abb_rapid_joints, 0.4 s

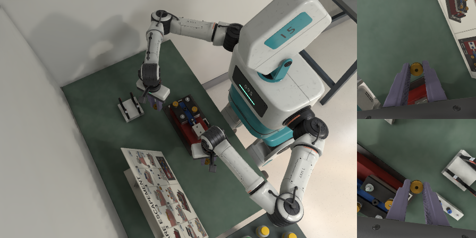R joints 93 45 -79 104 96 -102 30, 446 -203 986, 0 0 -100, 50 -87 0, 25. L joints 102 36 -89 115 -78 93 -30, 379 116 978, 0 0 -100, 94 -34 0, 25. Torso joints 337. Base. Camera 632 372 2118, -19 -38 -91, -88 48 -1
T_ROB_R: MoveAbsJ [93.1,44.9,-78.7,104.1,95.5,-102.5,30.1], vmax, fine, tool0;
T_ROB_R: g_MoveTo 24.8;
T_ROB_L: MoveAbsJ [101.6,35.8,-88.7,115.4,-78.2,93.4,-30.0], vmax, fine, tool0;
T_ROB_L: g_MoveTo 24.6;
Set_torso [337.3];
Set_base [0.0,0.0,0.0];

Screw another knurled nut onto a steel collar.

T_ROB_R: MoveAbsJ [92.8,47.5,-76.7,111.5,97.5,-103.4,18.9], vmax, fine, tool0;
T_ROB_R: g_MoveTo 0.0;
T_ROB_L: g_MoveTo 0.0;
Set_base [0.1,0.0,0.0];
